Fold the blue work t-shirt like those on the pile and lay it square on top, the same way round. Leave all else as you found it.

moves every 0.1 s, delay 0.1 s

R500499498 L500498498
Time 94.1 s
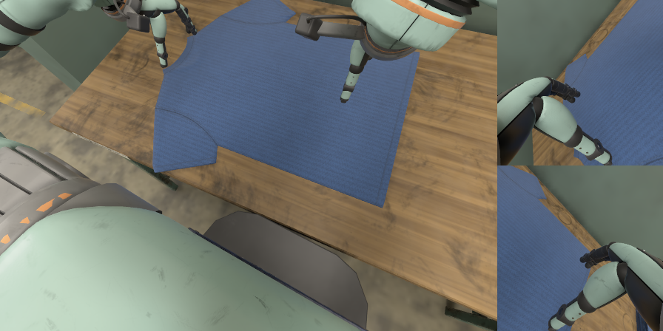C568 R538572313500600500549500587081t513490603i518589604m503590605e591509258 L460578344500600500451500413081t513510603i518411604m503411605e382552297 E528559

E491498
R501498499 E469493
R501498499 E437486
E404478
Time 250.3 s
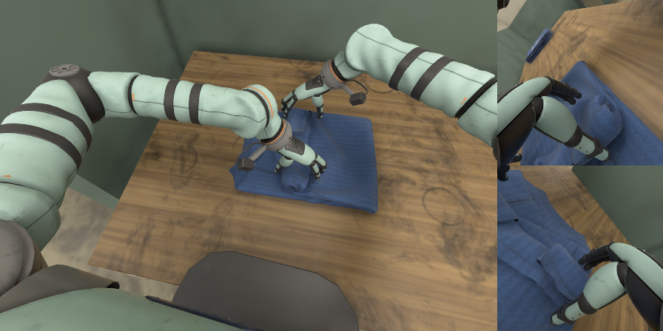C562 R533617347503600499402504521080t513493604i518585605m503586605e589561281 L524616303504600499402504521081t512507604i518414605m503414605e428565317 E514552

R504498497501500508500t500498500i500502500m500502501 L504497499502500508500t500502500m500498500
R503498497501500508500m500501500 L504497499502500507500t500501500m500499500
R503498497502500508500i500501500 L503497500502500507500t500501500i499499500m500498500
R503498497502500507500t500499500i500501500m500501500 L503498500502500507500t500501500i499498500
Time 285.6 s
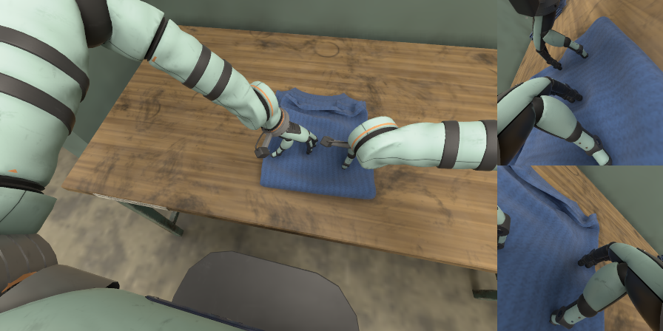C562 R563626321500600500557500582079t514495603i518582606m504590605e610552267 L525626323501600499401500487081t513514600i517419606m503410605e447534319 E514552

B458498501
Ri500497501 Lm501500501 B450498501
Ri500496501m500496501 B447498501
B450498500
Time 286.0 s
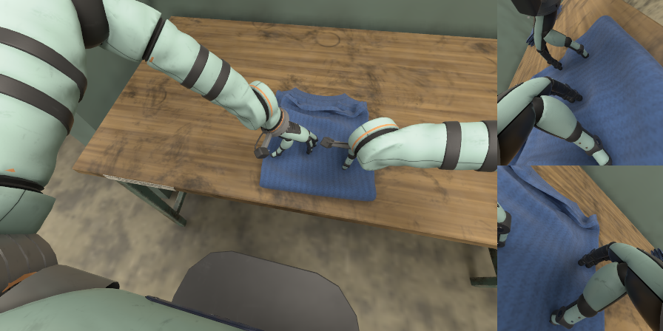C562 R563626320500600501557499582079t514495603i517582606m503590605e610552267 L525626322501600500401501487081t513514600i517420606m503410605e446534319 E514552

Lt500499501 B459498500
Lt500498503 B473499501
R500502503i500499500m500499500 Lt500497503i501502500 B488500500
Lm500501500
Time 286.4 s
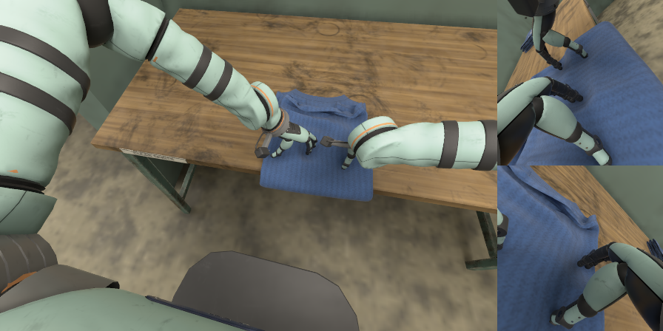C562 R563626322500600501557499582077t514494603i517580606m503588605e610553270 L525626324500600500401500487081t513513601i517421606m504410606e448534322 E514552

Rm499500500 Lt500498501
Ri500501500m500501501
Rt501500500 Li499502501m499500500
Rm500502501 Lt499498501
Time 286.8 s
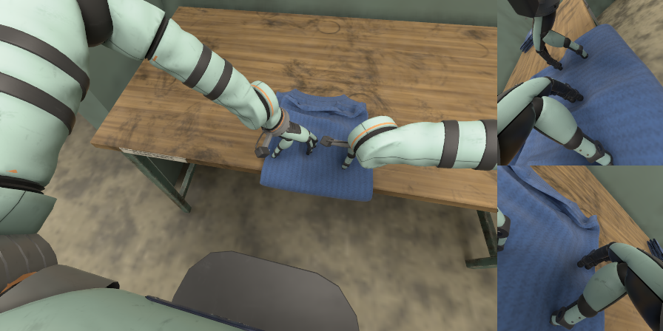C562 R563626321500600500557500582077t514494603i517579606m503588605e610552268 L525626323501600499401500487081t513512603i519421606m504411605e448533319 E514552

Rm500501500
Lm499500500
Ri501500500 Lt500498501i500501500
hold
R500499500500500500500 L500499499500500500500i500500499
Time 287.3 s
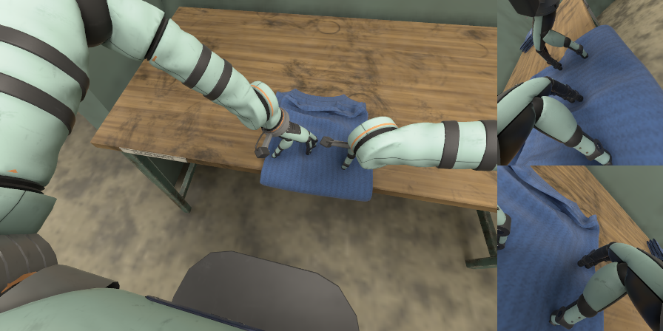C562 R563626321500600500557500582078t514494603i518581606m503589606e610552268 L525626323500600499401500487081t513511603i518421607m503410605e448533320 E514552

Rm500501500 Li500499500
Ri500501500m500501500
Rm500501499 Li500499500
hold
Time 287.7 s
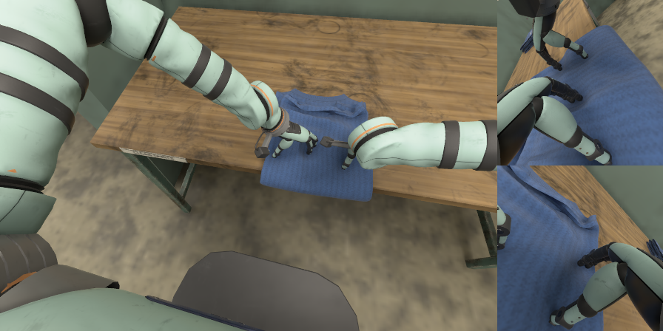C562 R563626320500600501557499582079t514494603i518581606m504590606e610552268 L525626323501600499401501487081t513510603i517420606m503410605e447533319 E514552

hold
Lt500499500i500499499
Ri500501499
Lm501500500
Rt501500500
Li500501501
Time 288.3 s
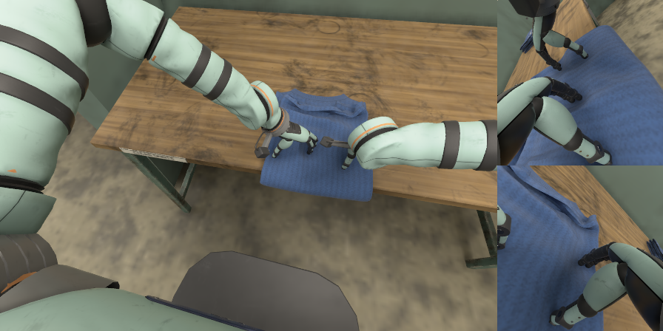C562 R563626320500600500557499582079t514494603i518582605m504590605e610552268 L525626323500600499401500487081t513510603i517419605m503410605e447533319 E514552

Ri500499501 Li500502501m500501500
Ri500498501m500500501
Rm500499501 Li500502500
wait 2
Li500502501
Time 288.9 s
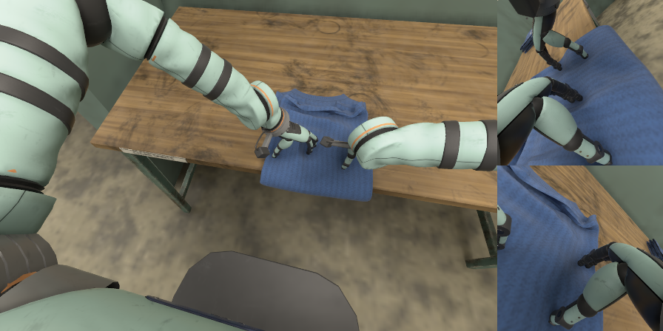C562 R563626320500600501557499582079t515494603i518581606m504590605e610552268 L525626323501600499401500487081t513510603i517420606m503411605e447533319 E514552

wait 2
Rt500501500
Ri499500500 Lt501499500
Lt501499499i500501499
Rm499500500 Li500500499
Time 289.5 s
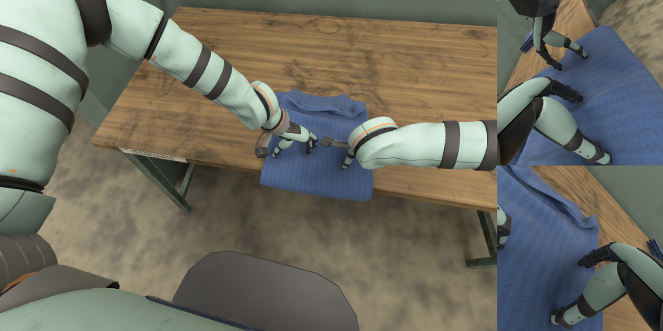C562 R563626320500600501557499582079t515494603i517581606m504590605e610552268 L525626323501600499401500487081t513510603i517421607m503411605e447533319 E514552

Lt500498499
Lt500496501i500499500
Lt500495502i500501501
Lm500500501
Ri501500500 Lt500497501i500502501
